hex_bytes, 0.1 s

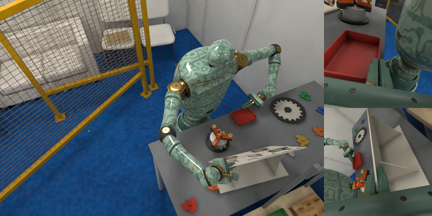R 292 997 419, 70 53 48, 19 50 -84, 3. L 516 1203 928, -85 37 -36, -39 -1 92, 3. Base. Camera 2093, -4 79 62, 100 5 0

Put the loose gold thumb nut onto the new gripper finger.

83C7DE7D7800800800FFF8528047DC800800800FF0800800800
